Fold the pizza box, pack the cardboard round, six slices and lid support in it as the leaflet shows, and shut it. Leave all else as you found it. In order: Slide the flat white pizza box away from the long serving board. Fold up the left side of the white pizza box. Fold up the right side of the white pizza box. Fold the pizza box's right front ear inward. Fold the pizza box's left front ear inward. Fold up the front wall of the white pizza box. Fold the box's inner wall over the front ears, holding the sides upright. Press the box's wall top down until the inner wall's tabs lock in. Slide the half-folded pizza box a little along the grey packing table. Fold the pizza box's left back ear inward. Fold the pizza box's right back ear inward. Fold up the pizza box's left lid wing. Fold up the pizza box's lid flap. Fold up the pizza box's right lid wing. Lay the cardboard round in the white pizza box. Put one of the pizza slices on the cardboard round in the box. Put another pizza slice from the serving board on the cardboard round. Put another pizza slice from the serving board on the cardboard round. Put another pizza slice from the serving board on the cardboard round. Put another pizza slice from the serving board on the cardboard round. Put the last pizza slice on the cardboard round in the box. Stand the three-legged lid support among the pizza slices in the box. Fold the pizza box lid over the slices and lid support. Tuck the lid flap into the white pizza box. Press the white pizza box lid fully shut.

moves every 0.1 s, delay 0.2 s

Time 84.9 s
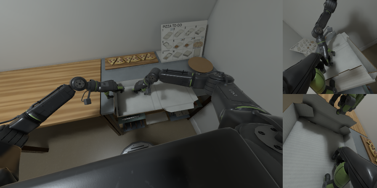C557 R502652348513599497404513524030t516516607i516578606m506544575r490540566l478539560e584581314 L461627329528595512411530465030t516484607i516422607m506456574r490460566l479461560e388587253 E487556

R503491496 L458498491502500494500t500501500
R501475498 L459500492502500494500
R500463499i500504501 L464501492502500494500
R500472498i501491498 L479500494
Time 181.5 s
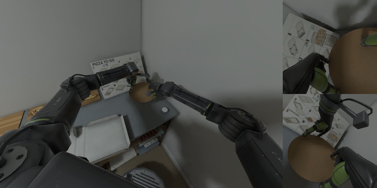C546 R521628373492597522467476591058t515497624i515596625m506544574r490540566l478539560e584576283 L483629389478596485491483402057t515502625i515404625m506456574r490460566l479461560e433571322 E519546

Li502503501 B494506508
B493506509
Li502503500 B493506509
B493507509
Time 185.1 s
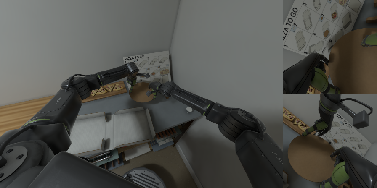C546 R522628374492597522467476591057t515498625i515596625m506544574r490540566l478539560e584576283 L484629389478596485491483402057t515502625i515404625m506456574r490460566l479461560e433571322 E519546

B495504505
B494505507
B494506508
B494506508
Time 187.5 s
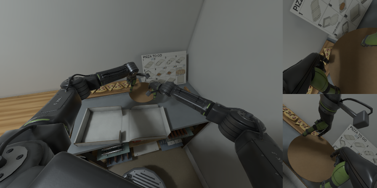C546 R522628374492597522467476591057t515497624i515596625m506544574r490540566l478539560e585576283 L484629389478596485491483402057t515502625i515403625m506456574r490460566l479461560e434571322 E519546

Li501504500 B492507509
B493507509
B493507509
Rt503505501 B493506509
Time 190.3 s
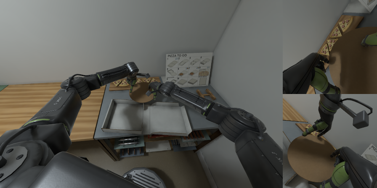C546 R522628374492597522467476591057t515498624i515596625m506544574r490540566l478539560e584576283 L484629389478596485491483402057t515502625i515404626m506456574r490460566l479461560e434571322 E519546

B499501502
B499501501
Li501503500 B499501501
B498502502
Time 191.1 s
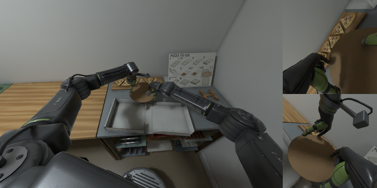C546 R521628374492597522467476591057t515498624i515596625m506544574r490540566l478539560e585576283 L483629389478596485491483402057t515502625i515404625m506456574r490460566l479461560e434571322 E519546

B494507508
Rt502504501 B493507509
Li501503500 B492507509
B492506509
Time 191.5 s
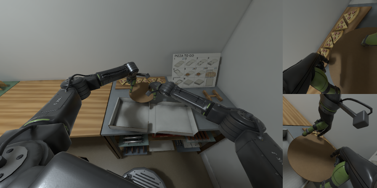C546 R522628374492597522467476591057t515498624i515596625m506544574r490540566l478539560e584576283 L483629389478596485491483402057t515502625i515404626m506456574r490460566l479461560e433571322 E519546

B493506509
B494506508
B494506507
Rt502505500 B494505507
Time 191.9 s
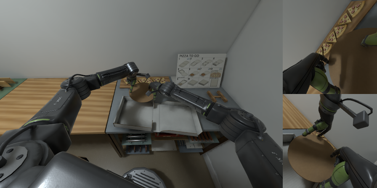C546 R522628374492597523467476591058t515497625i515596625m506544574r490540566l478539560e584576284 L484628389478596485491483402056t515502625i515405625m506456574r490460566l479461560e433571322 E519546

B495504506
B497503504
B498502503
hold
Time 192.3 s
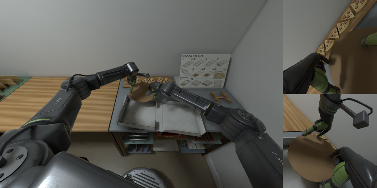C546 R522628374492597523467476591057t515498624i515596625m506544574r490540566l478539560e585576283 L484628389478596485491483402056t515502625i515404625m506456574r490460566l479461560e434571322 E519546

B499501501
Rt502504501 Li502502501 B497503503
B495505506
B495505507
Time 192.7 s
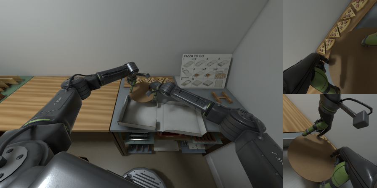C546 R521628374492597522467476591057t515498624i515596625m506544574r490540566l478539560e584576283 L483629389478596485491483402057t515502625i515404625m506456574r490460566l479461560e433571322 E519546

B495505507
B495504505
B497502503
Li501504501
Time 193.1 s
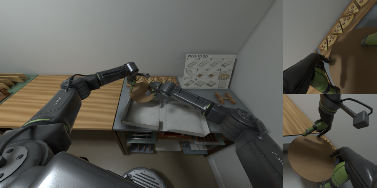C546 R522628374492597523467476591057t515498624i515596625m506544574r490540566l478539560e585576283 L484628389478596485491483402057t515502625i515403625m506456574r490460566l479461560e434571322 E519546

Rt502505501
hold
hold
hold
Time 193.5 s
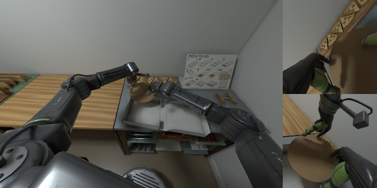C546 R522628374492597522467476591057t515498624i515596625m506544574r490540566l478539560e584576283 L484629389478596485491483402057t515502625i515404626m506456574r490460566l479461560e433571322 E519546

hold
hold
hold
E500503
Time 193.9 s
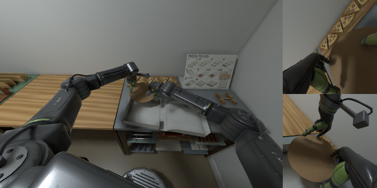C546 R522628374492597522467476591057t515498624i515596625m506544574r490540566l478539560e584576283 L484629389478596485491483402057t515502625i515404626m506456574r490460566l479461560e433571322 E519546

E503517
E507533
Li501503500 E508538
hold
hold
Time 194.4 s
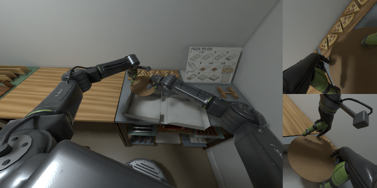C553 R525625375492597523469476592057t515498624i515596625m506544574r490540566l478539560e586573283 L488626391477596486489483402056t515502625i515404625m506456574r490460566l479461560e436568325 E520553

Li501503501
Rt501505501
hold
hold
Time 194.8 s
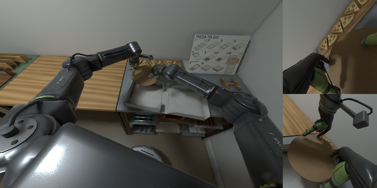C555 R526624375492597523470476592057t515498624i515596625m506544574r490540566l478539560e586573283 L488625392477596486488483402057t515502625i515404625m506456574r490460566l479461560e436567326 E521554

hold
R498498480501500500500 L503499483
R496497461 L505500468500501500500
R494497454t502504501 L507500462
R493498454500501500500t503504500 L508499462
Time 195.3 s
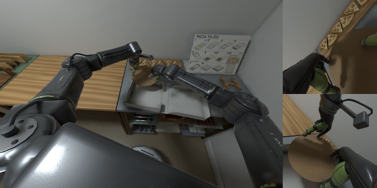C555 R525624367493597523470476592057t514498625i515596625m506544574r490540566l478539560e591575279 L489625385477596486488483402057t515502625i515404626m506456574r490460566l479461560e433568325 E521554

R493500455e515510486 L507500463499501500500
R494503457e513509487 L506502465
R495511465e509511488 L506510471
R496521474500498501500t502505501 L506519477500499500500
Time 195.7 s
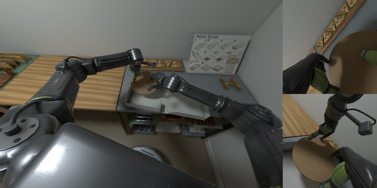C555 R523624348493597524470475592058t515497624i515596625m506544574r490540566l478539560e599580273 L492626370477596486487483402057t515502625i515404625m506456574r490460566l479461560e428570323 E521554

R499528486 L504526486
R501531495 L502530494
R501529499t501506501 L501529498e505510498
R500526499t501506501 L501526498
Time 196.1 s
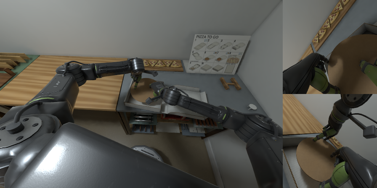C555 R522634342492597523469475592059t516496624i515596625m506544574r490540566l478539560e600587269 L493635365477596486489484402057t515502625i515403625m506456574r490460566l479461560e429575322 E521554

R500519498t501507501 L501519498i502505500
R500512497 L501513498
R502504496 L500506501
R504499495 L498501503i501504501
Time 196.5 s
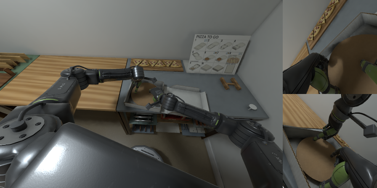C555 R522645341492597523469476592058t516497624i515596625m506544574r490540566l478539560e598592266 L493645364477596486489483402057t515502625i515404625m506456574r490460566l479461560e430578321 E521554

R504494495t500506501 L498495504
R503488495t500503501e505492503 L498488504500500500500
R501471497t499498500e507483508 L499470503i500498500
R503457498500501499500t499495499e509477509 L499454500501500500500i499497500
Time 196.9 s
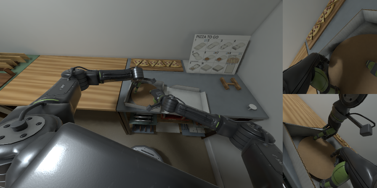C555 R523644340492597523469475592052t516503625i515596625m506544574r490540566l478539560e600591266 L493645366477596486488483402055t515502625i516408626m506456574r490460566l479461560e430578321 E521554

R513456494498504499500t499495499e513477504 L495453495507500498500i499497500
R525466488496508500500e518481495 L491462490513501496500i499498500
R535479482496512501500e522487486 L489473488516501495500
R542490479495515500500 L489481489517501494500
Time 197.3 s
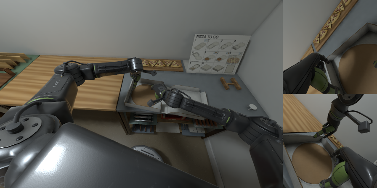C555 R527627338494597522473477594056t515499624i515596625m506544574r490540566l478539560e606582266 L491628366480598493488491401056t515502625i515405626m506456574r490460566l479461560e422570321 E521554

R546496480494515500500 L489487489517501494500
R547496480494515500500 L489488490517500495500
R547495480494516500500e522489477 L490488489517500495500
R547495480494516500500 L490488489517501494500
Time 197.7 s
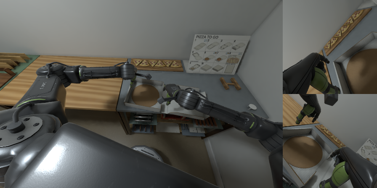C555 R546623330497599516494484599057t515498624i515596625m506544574r490540566l478539560e617579256 L486620363488597520487518403057t515502625i515404626m506456574r490460566l479461560e412570315 E521554

R546495479493515500500 L489488489517501494500
R545495478493515500500 L488487488517501494500e483499486
R545495479494516500500 L489488488517501494500e485499487
R542495481495515500500 L489488490518501495500e486501487
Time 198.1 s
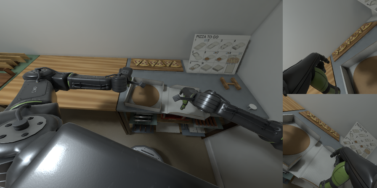C555 R567621320499600507518494598057t515498624i515596625m506544574r490540566l478539560e625574245 L482614359497590544489544411057t515502625i515404626m506456574r490460566l479461560e403570309 E521554

R526496488497509500500 L488488490518501495500
L489489491516501494500
R500499500499500499500 L493494495510500496500
hold
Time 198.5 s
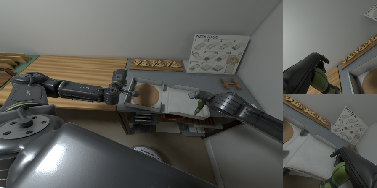C555 R581620314500600501535499594057t515498624i515596625m506544574r490540566l478539560e629571238 L477608356505575567492567426057t515502625i515404626m506456574r490460566l479461560e397571303 E521554

hold
hold
hold
L500498498
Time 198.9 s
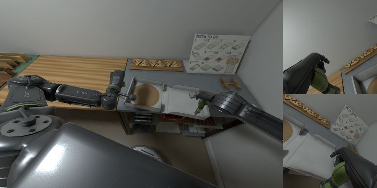C555 R581620314500600500535500594057t515498624i515596625m506544574r490540566l478539560e629570238 L476607355506570571494571430057t515502625i515404626m506456574r490460566l479461560e397571302 E521554

R499499499
hold
hold
hold
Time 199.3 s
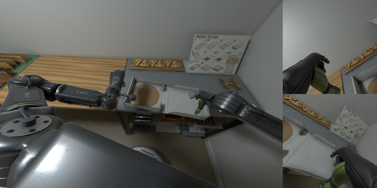C555 R581620315500600500535500594057t515498624i515596625m506544574r490540566l478539560e629571239 L476607355506571571493571430057t515502625i515404626m506456574r490460566l479461560e397571302 E521554

hold
Rt500497500i500503500
Rt500494499i500506499
Rt500491499i500508499
Rt500492499i500506499
hold
Ri500501500
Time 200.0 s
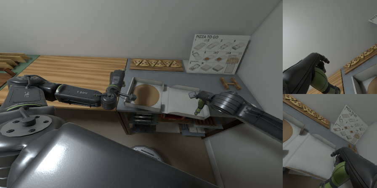C555 R581620315500600500535500594068t515490624i515604624m506544574r490540566l478539560e629571239 L476607355506571571493571430057t515502625i515404626m506456574r490460566l479461560e397571302 E521554

hold
hold
hold
hold
hold
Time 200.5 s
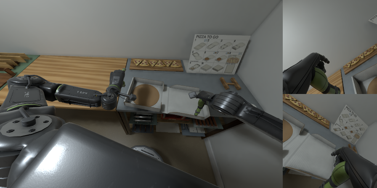C555 R581620315500600500535500594071t515488623i515604624m506544574r490540566l478539560e629571239 L476607355506571571493571430057t515502625i515404626m506456574r490460566l479461560e397571302 E521554

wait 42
B501501503
B502502511
B504504520
B506507528
B507509537
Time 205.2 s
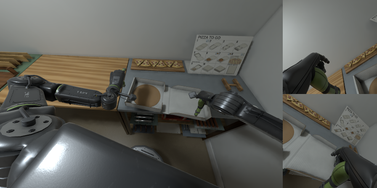C555 R581620315500600500535499594071t515488623i515604624m506544574r490540566l478539560e629571239 L476607355506570571493571430057t515502625i515404626m506456574r490460566l479461560e396571303 E521554

R498499500 B508511545
B510512552
B511514558
B512516564
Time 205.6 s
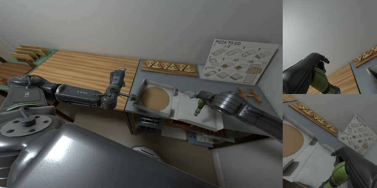C555 R581620315500600500535500594071t515488623i515604624m506544574r490540566l478539560e630571235 L476607355506570571493571430057t515502625i515404626m506456574r490460566l479461560e399571304 E521554

B513517569
B514517573
R499499499 B514518576
B514519578
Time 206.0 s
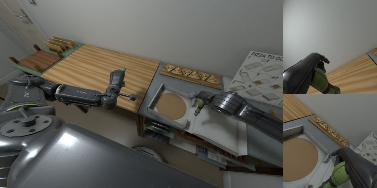C555 R581620314500600500535500594071t515488623i515604624m506544574r490540566l478539560e630571234 L476607355506571571493571430057t515502625i515404626m506456574r490460566l479461560e399571304 E521554

B514520580
B515520580
B515519580
B514519578
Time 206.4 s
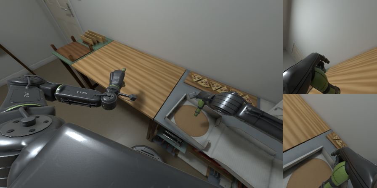C555 R581620314500600500535500594071t515488623i515604624m506544574r490540566l478539560e630571233 L476607355506571571493571430057t515502625i515404626m506456574r490460566l479461560e400571304 E521554

B514518575
B513517571
B512516567
B511515561
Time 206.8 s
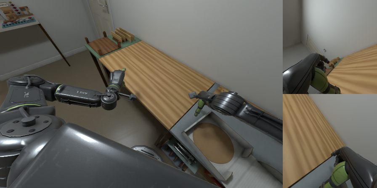C555 R581620314500600500535500594071t515488623i515604624m506544574r490540566l478539560e629571238 L476607355506571571493571430057t515502625i515404626m506456574r490460566l479461560e397571302 E521554

B511513555
B509511547
B508510540
B506508532
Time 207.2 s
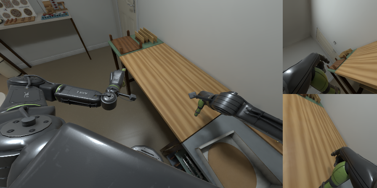C555 R581620314501600500535500594071t515488623i515604624m506544574r490540566l478539560e630570236 L476607355506571571493571430057t515502625i515404626m506456574r490460566l479461560e398571303 E521554

B505505524
B503503515
B501502507
hold
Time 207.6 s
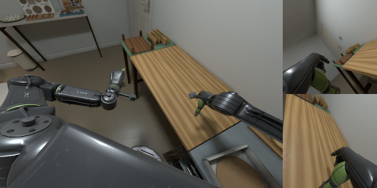C555 R581620314501600500535500594071t515488623i515604624m506544574r490540566l478539560e629571238 L476607355506571571494571430057t515502625i515404626m506456574r490460566l479461560e397571302 E521554

hold
hold
hold
hold
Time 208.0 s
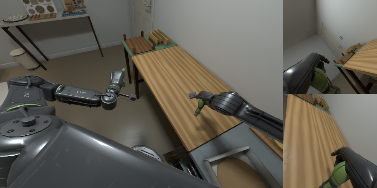C555 R581620314500600500535500594071t515488623i515604624m506544574r490540566l478539560e629571239 L476607355506571571493571430057t515502625i515404626m506456574r490460566l479461560e397571302 E521554

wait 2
E498501
E486499
E462496
E432493
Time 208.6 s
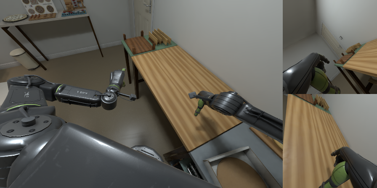C555 R579620316500600500533500594071t515488623i515604624m506544574r490540566l478539560e629571241 L474607355505571571495571430057t515502625i515404626m506456574r490460566l479461560e396571301 E520554

E401490
E375487
E356485
E345484
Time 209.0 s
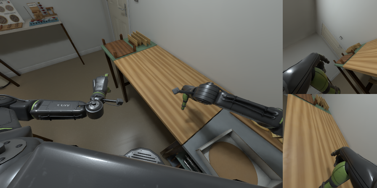C553 R550620334500600500504500600071t515488623i515604624m506544574r490540566l478539560e620571277 L438608340484571569516571431057t515502625i515404626m506456574r490460566l479461560e379572265 E503553

E344484
E352484
E369486
E393489
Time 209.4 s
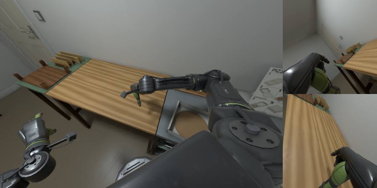C549 R474622339500600501441500581071t515488623i515604624m506544574r490540566l478539560e564573337 L383609274444571544555571456057t515502625i515404626m506456574r490460566l479461560e383574178 E464549

E423492
E456495
hold
hold
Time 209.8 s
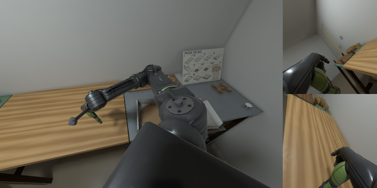C546 R428623314500600500411500546071t515488623i515604624m506544574r490540566l478539560e510574352 L375610215431571515569571484057t515502625i515404626m506456574r490460566l479461560e417575130 E438546

hold
hold
hold
hold
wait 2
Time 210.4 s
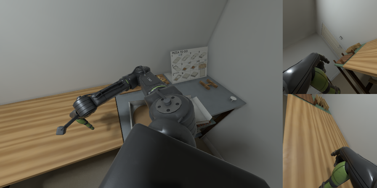C546 R425623311500600500410500543071t515488623i515604624m506544574r490540566l478539560e504574352 L375611210430571512569571487057t515502625i515404626m506456574r490460566l479461560e421575126 E436546

hold
R509500521500508501500t500510501i500492501
R516501543499516502500i500488501
R519502550499519502500t500509501i500489500
R518502549499519502500t500507500i500495499
R518503548500518502500
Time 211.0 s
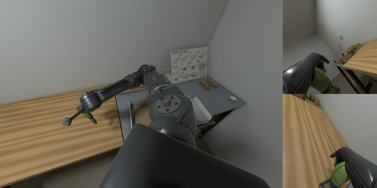C546 R430624325498600500419498559055t515497624i515591626m506544574r490540566l478539560e515572354 L375611210430571512569571487057t515502625i515404626m506456574r490460566l479461560e421575126 E436546

R518502548500518501500t500511501i500494501m500500499r500500499l501500499e524489503
R518501546499518501500t500502500i501500500m500499500l501500500e521489502
R517501547499519502500i500501500m500500501e519491501
R517503547500519502500t500497500m500500501
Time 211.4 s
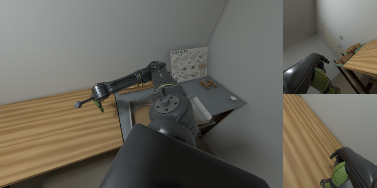C546 R438625349495600499442498581046t515505625i515589626m506543574r490540566l479539559e526568356 L375611210430571512569571487057t515502625i515404626m506456574r490460566l479461560e421575126 E436546

R517503547500519502500
R517503547500518502500
R516502547500518502500
R516501546500519501500
